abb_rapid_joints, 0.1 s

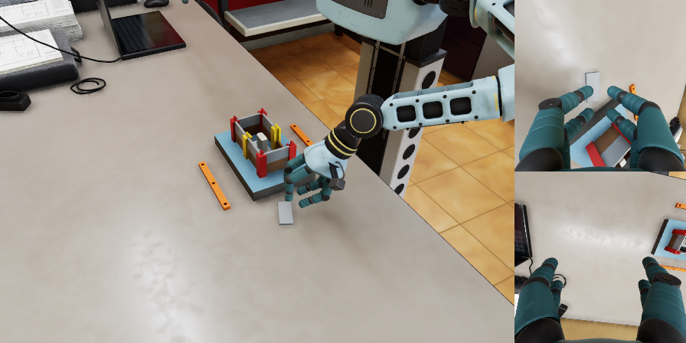R joints 102 82 -79 116 -79 109 126, 382 -359 313, 0 0 -100, 0 100 0, 112, tips 19 -66 131, 19 66 131, -19 66 131, -19 -66 131. L joints 67 74 -97 124 -129 40 31, 448 215 66, 45 -30 -84, 71 -46 54, 18, tips 19 17 131, 19 -17 131, -19 -17 131, -19 17 131. Torso joints 674. Camera 869 690 680, -42 -62 -66, -82 58 -2
T_ROB_R: MoveAbsJ [101.5,82.2,-79.5,116.0,-78.6,108.9,125.9], vmax, fine, tool0;
T_ROB_R: g_MoveTo 111.7;
T_ROB_R: Set_thumb [18.6,-65.9,131.1];
T_ROB_R: Set_index [18.6,65.7,131.2];
T_ROB_R: Set_middle [-18.6,65.7,131.2];
T_ROB_R: Set_ring [-18.6,-65.7,131.2];
T_ROB_L: MoveAbsJ [66.7,74.3,-97.2,123.7,-129.5,39.8,31.1], vmax, fine, tool0;
T_ROB_L: g_MoveTo 18.0;
T_ROB_L: Set_thumb [18.6,17.1,130.7];
T_ROB_L: Set_index [18.6,-17.1,131.2];
T_ROB_L: Set_middle [-18.6,-17.4,131.4];
T_ROB_L: Set_ring [-18.6,17.1,130.9];
Set_torso [674.1];

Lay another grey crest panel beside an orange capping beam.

T_ROB_R: MoveAbsJ [101.5,82.2,-79.5,116.0,-78.6,108.9,125.8], vmax, fine, tool0;
T_ROB_R: Set_thumb [18.6,-65.8,131.2];
T_ROB_L: MoveAbsJ [73.3,68.9,-92.4,125.5,-118.0,57.8,35.8], vmax, fine, tool0;
T_ROB_L: g_MoveTo 18.7;
T_ROB_L: Set_thumb [18.6,16.8,130.7];
T_ROB_L: Set_index [18.6,-17.8,131.2];
T_ROB_L: Set_ring [-18.6,17.4,130.9];
